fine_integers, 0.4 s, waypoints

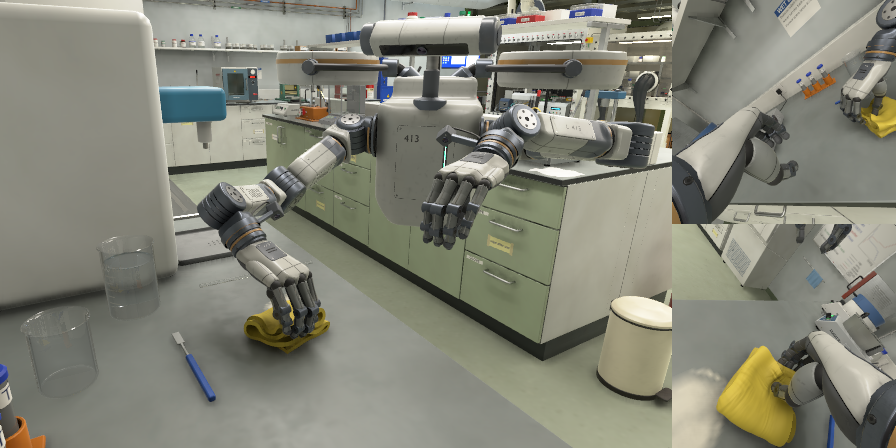R 597 -146 29, 13 19 -97, 31 92 22, 27, tips 15 26 124, 21 68 125, 4 68 126, -13 67 121, -28 68 109. L 567 63 185, 36 -18 -91, -81 42 -41, 36, tips 15 -21 124, 21 -72 125, 4 -73 125, -12 -73 122, -28 -75 110. Camera 1181 73 402, -92 -24 -32, -26 97 1
59676,-14626,2925,5050,29816,3151,2691,1463,2573,12412,2072,6752,12532,420,6775,12563,-1261,6657,12139,-2772,6822,10949,56729,6295,18488,-14905,24567,-5133,3626,1514,-2122,12409,2097,-7221,12521,424,-7274,12512,-1225,-7326,12176,-2806,-7463,10967

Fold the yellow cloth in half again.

59734,-14410,2820,5056,29830,3153,2022,1596,3335,12271,2087,6331,12480,412,6461,12511,-1259,6195,12144,-2760,6352,10949,56772,6287,18463,-14907,24569,-5130,3624,1530,-2110,12410,2095,-7210,12518,422,-7223,12497,-1228,-7309,12172,-2799,-7448,10967
